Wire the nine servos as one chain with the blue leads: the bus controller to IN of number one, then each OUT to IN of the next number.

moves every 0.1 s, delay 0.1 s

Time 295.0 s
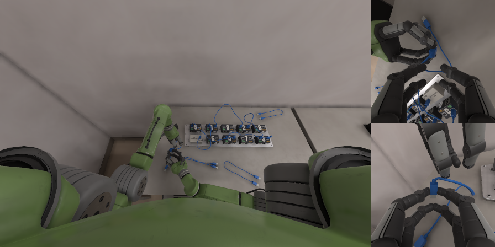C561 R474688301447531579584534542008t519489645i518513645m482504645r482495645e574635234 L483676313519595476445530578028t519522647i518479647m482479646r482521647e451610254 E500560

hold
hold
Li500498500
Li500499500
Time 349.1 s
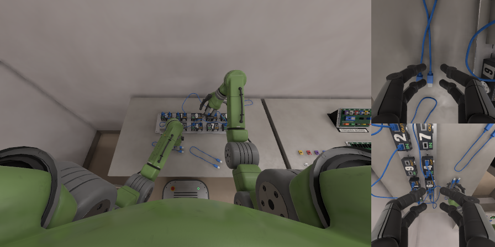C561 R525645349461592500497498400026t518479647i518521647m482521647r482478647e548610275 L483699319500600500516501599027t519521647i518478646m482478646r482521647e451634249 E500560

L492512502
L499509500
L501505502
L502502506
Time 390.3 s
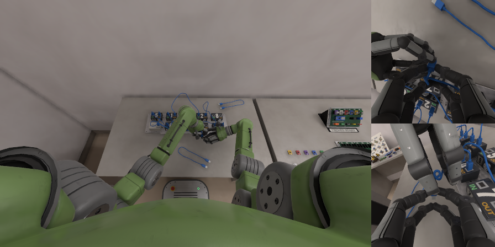C561 R529687326414550492510531595006t518491645i518513645m482504647r482495646e557623265 L523681333537593504408538490009t518508645i518483644m482495647r482504647e461623263 E500560

hold
hold
hold
hold
hold
hold
hold
hold
R499500499
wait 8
Rt501517491i500476488m500474484r500526484
Rt500502499i500497499m500497499r500503499
Rt500499500i500501500m500501500r500499500
Rt500499500i500501500m500501500r500499500
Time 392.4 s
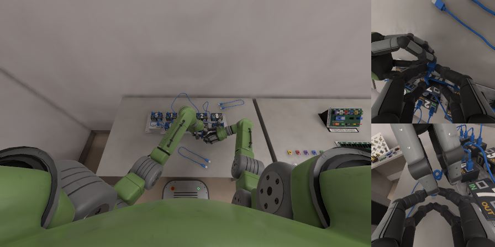C561 R529687326414550492510531595008t518489645i518514646m482506647r482494647e557623266 L523681333537593504408538490009t518508645i518483644m482495647r482504647e461623263 E500560

Rt500498500i500501500m500501500r500499500
Rt500498500i500501500m500502500r500498500 Lt500473483i500534480m500541468r500458467
Rt500492500i500507500m500509499r500491499 Lt500478488i500526487m500534477r500465476
Ri500507500m500511499r500489499 Lt500484492i500518493m500526485r500473484
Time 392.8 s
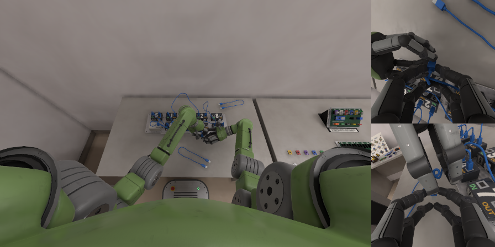C561 R529687326414550492510531595013t518487646i518516646m482508647r482492647e557623266 L523681333538593504408538490009t518508646i518484644m482495647r482504647e461623264 E500560

Rt500495501i500505501 Lt500487494i500514495m500523487r500476487
Rt500500501i500501501
R504497500t500498500i500502500m500505500r500495500 Lt500486493i500515495
R514491501t500498500i500499500
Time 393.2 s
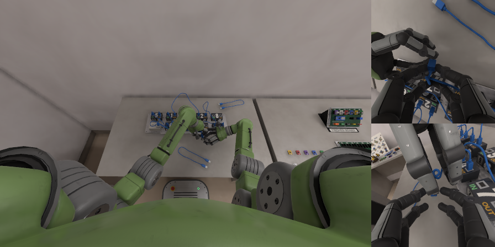C561 R529687326414550492510531595024t518481647i518522647m482518647r482482646e557623266 L523681333538593504408538490010t518509646i518483644m482495647r482505648e461623263 E500560

R526485501i500499500 L500499501501500501500
R536481502i500499500 L500497507503501504500
R538484502 L500495514506501507500
R532491501 L500494519509501509500
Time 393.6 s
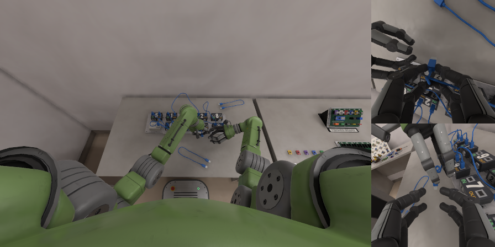C561 R542681327414550493510531595026t518479646i518521646m482521647r482479646e561620268 L523681336534594507407535492010t519509646i518483644m482495647r482505648e462622265 E500560

R521497500 L500494522511501511500t500484492i500518493m500526485r500473484
R509499499 L500493522511502512500t500481490i500522490m500530481r500469480
Re501504502 L500493522511502512500t500478488i500526488m500533478r500465477
L500494522511501511500t500476486i500530485m500537474r500462473
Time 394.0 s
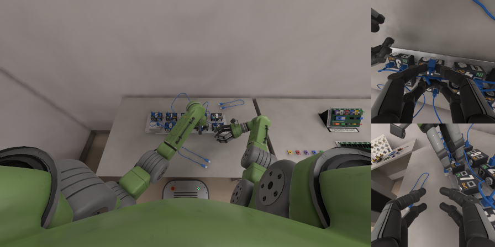C561 R549680327414550492510531594026t518479646i518521646m482521647r482478646e566617271 L523678346519596521402520498010t519509646i518483644m482495647r482504647e466620268 E500560

L500496522511501511500t500473483i500534481m500540469r500459468
L500500522511501512500t500471481i500537478m500543465r500456464
L501505518509501510500
L501511509505501505500
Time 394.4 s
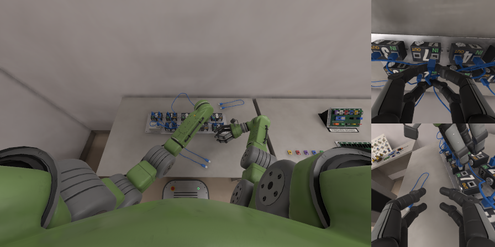C561 R549680327414550492510531595026t518479646i518521646m482521647r482478646e566617271 L523678356503594535400503502009t519508646i518483644m482495647r482504647e472619273 E500560

L499513502
R499499499 L498508500501500500500t499473483i500535481m500541468r500458467
L498503499t499478488i500527488m500534477r500465476
Lt500484492i500518493m500527485r500473484
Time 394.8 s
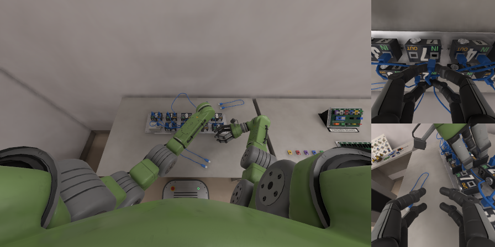C561 R549680327414550492510531595026t518479646i518521646m482521647r482478646e565617271 L523682358501593538400500503009t519508646i518483644m482495647r482504647e474619274 E500560

L499501498t500487494i500515495m500524487r500476486
hold
Lt500486493
hold
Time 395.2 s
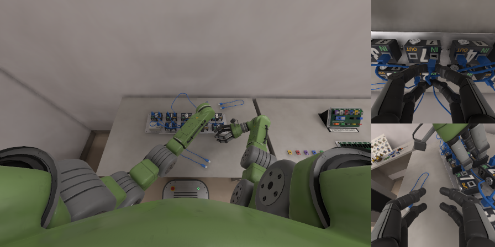C561 R549680327414550492510531595026t518479646i518521646m482521647r482478646e566617271 L523683358501593538400500503010t519509646i518483644m482494647r482504647e474620274 E500560

hold
hold
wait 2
R498499499
hold
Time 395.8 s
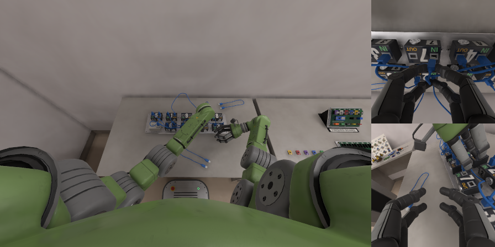C561 R549680327414550492510531595026t518479646i518521646m482521647r482478646e566617271 L523683358501593538400500503010t519509646i518483644m482494647r482504647e474620274 E500560

hold
hold
L496501499500499494500
L492503499500498489500
L493503500500499491500t499484492i500518493m500527485r500473484
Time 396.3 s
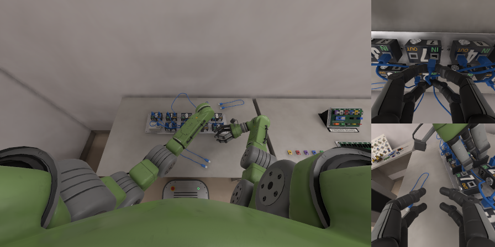C561 R549680327414550492510531594026t518479646i518521646m482521647r482478646e565617271 L523683358504593537400503502010t519509646i518483644m482494647r482504647e473620273 E500560

L497502501t499485493i500516494m500524486r500475486
L499503501
L500503501
L500505499
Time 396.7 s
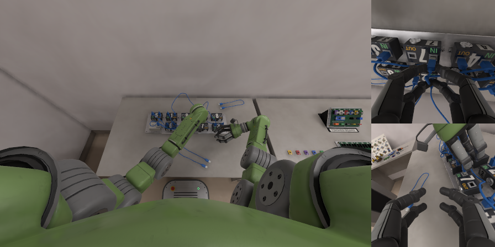C561 R549680327414550492510531595026t518479646i518521646m482521647r482478646e566617271 L522684358511592537401511501010t518509646i518483644m482494647r482504648e470622272 E500560

L499506498
L499508498t500484492i500518493m500527485r500473484
L499510498t500481490i500523490m500531481r500469480
L499511498t500478487i500527487m500534477r500465476
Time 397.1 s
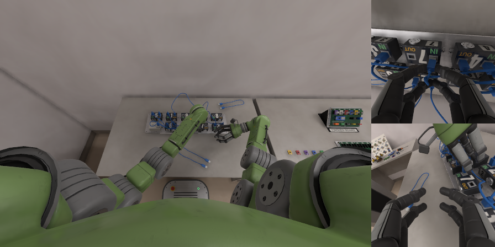C561 R549680327414550492510531595026t518479646i518521646m482521647r482478646e566617272 L522686359511592538401511501010t518508646i518483645m482494647r482504648e470622273 E500560

L499510499t501476486i500531484m500538473r500462472
L499510499t501474484i500535481m500541469r500458468
L499511499t501472482i500539477m500544464r500456463
hold
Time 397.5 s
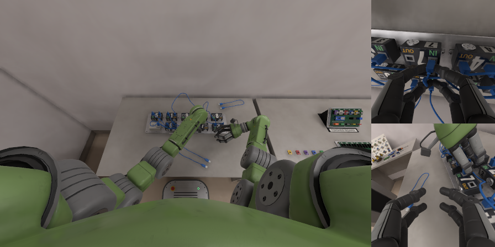C561 R549680327414550492510531595026t518479646i518521646m482521647r482478646e566617272 L522688359511592538401511501009t518507645i518482644m482495647r482504647e471623273 E500560

Lm500544465
L500507498
L500504497
L500501497
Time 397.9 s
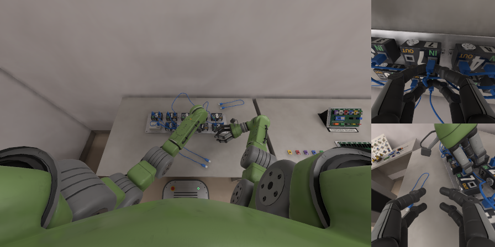C561 R549680328414550492510531595026t518479646i518521646m482521647r482478646e566617272 L522688359511592537401511501008t518506645i518482644m482495647r482504647e471622274 E500560

L500499497
R500499498
L500499498
hold
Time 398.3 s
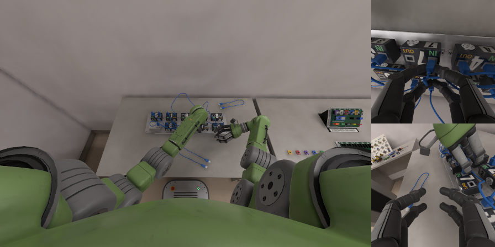C561 R549680327414550492510531594026t518479646i518521646m482521647r482478646e566617271 L521688358510592537401511501009t518507645i518482644m482495647r482504647e470622272 E500560

hold
L501504499
L501508499
L501508499
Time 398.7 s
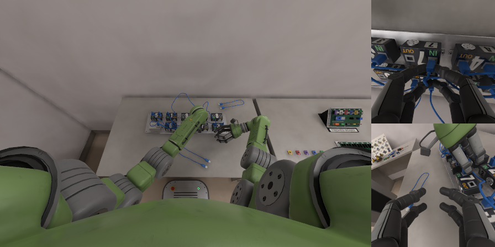C561 R549680327414550492510531595026t518479646i518521646m482521647r482478646e566617272 L522688359510592538401511501009t518507645i518482644m482495647r482504647e470623273 E500560

L500508499
L499509499
hold
L498509498
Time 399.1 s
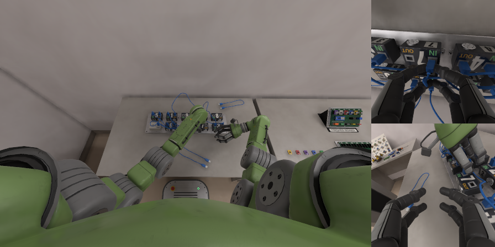C561 R549680327414550492510531595026t518479646i518521646m482521647r482478646e566617272 L522688360511592538401511501008t518506645i518482644m482495647r482504647e471623274 E500560

hold
L498509497
L499509496
hold
L500510497
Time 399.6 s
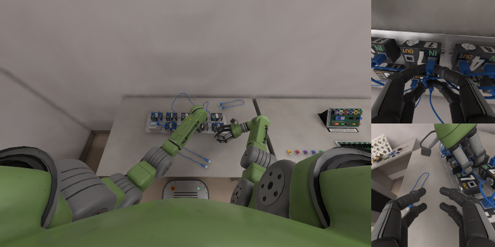C561 R549680327414550492510531595026t518479646i518521646m482521647r482478646e566617272 L521688359511592538401511501008t518506645i518482644m482495647r482504647e470623273 E500560

L501507498
L502507498
L501507499
L501508500
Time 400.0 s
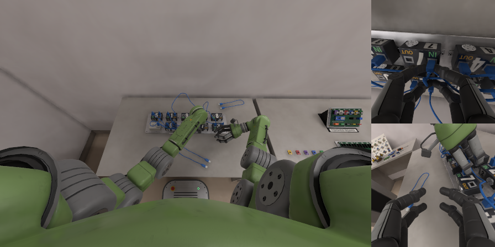C561 R549680327414550492510531595026t518479646i518521646m482521647r482478646e566617272 L522689359511592537401511501008t518507645i518482644m482495647r482504647e471623273 E500560

L500509499
L500511499
hold
hold
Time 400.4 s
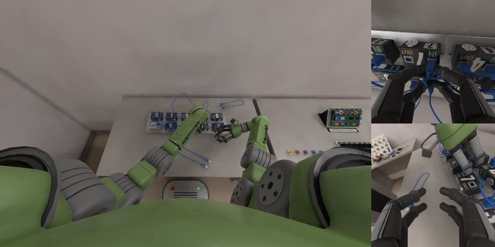C561 R549680328414550492510531595026t518479646i518521646m482521647r482478646e566617273 L522689360511592537401511502008t518506645i518482644m482495647r482504647e471623274 E500560

L500508498
L500504498
L500501498
L500499498
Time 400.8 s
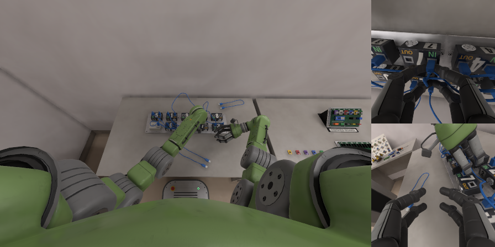C561 R549680327414550492510531595026t518479646i518521646m482521647r482478646e566617272 L522689359511592537401511501008t518507645i518482644m482495647r482504647e471623273 E500560

hold
hold
Li500538478m500543465r500457464
Lt500481489i500530486m500532478r500468477
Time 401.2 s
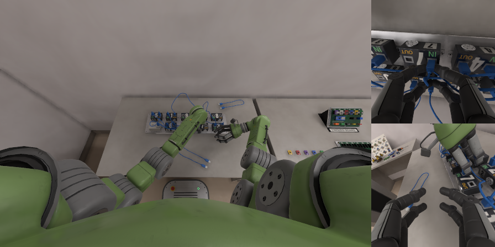C561 R549680327414550492510531594026t518479646i518521646m482521647r482478646e566617271 L521689358510592537401511501009t518507645i518483644m482495647r482504647e470623272 E500560

Lt500499498i500512497m500507493r500494493
Lt500512501i500498502m500487499r500515499
Lt500514502i500496502m500485500r500517500
Lt500513501i500494502
